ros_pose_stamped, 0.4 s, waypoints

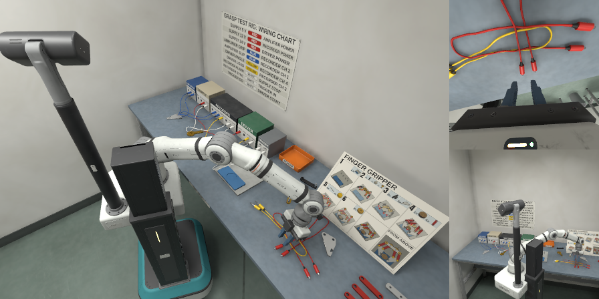R -375 -499 80, -4 34 -94, -99 -12 0, 28. Base. Camera -780 -143 1015, 71 -19 -68, -25 -97 1
pose: {position: {x: -0.3751, y: -0.4985, z: 0.0797}, orientation: {x: -0.738, y: 0.653, z: 0.130, w: 0.115}}
gripper: {position: 0.0276}
base: {forward: 0.0000, left: 0.0000, turn_left: 0.000}

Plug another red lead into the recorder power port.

pose: {position: {x: -0.3697, y: -0.4970, z: 0.0127}, orientation: {x: -0.732, y: 0.659, z: 0.129, w: 0.115}}
base: {forward: 0.0001, left: 0.0000, turn_left: 0.000}
